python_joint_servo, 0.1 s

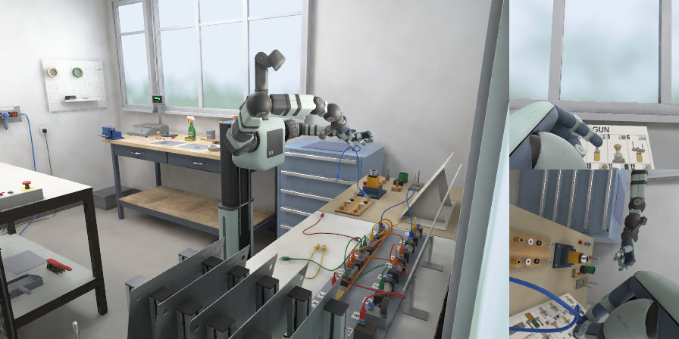R joints 133 32 64 102 20 -30 -121, 496 14 359, 55 29 -78, -46 89 0, 0, tips 13 34 105, 14 42 105, 5 38 52, -8 36 47. L joints 108 115 73 122 8 -13 -45, 448 383 316, 55 -73 -41, -82 -36 -45, 16, tips 13 -19 104, 13 -60 105, 5 -36 62, -8 -33 56. Torso joints 789. Base. Camera 983 -1405 632, -55 80 -25, 82 57 -1
right.servo_j([2.329, 0.559, 1.110, 1.782, 0.344, -0.532, -2.106])
right.gripper.move(0.000)
right.move_thumb(0.013, 0.034, 0.105)
right.move_index(0.014, 0.042, 0.105)
right.move_middle(0.005, 0.038, 0.052)
right.move_ring(-0.008, 0.036, 0.047)
left.servo_j([1.886, 2.008, 1.275, 2.121, 0.147, -0.225, -0.792])
left.gripper.move(0.016)
left.move_thumb(0.013, -0.019, 0.104)
left.move_index(0.013, -0.060, 0.105)
left.move_middle(0.005, -0.036, 0.062)
left.move_ring(-0.008, -0.033, 0.056)
torso.move(0.789)
base.move(0.000, 0.000, 0.000)

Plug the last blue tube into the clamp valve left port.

right.servo_j([2.366, 0.584, 1.119, 1.793, 0.349, -0.589, -2.107])
right.gripper.move(0.001)
right.move_thumb(0.015, 0.055, 0.097)
right.move_index(0.018, 0.024, 0.096)
right.move_middle(0.006, 0.038, 0.052)
right.move_ring(-0.008, 0.035, 0.047)
left.servo_j([1.886, 2.006, 1.274, 2.119, 0.146, -0.225, -0.792])
left.move_middle(0.005, -0.037, 0.062)
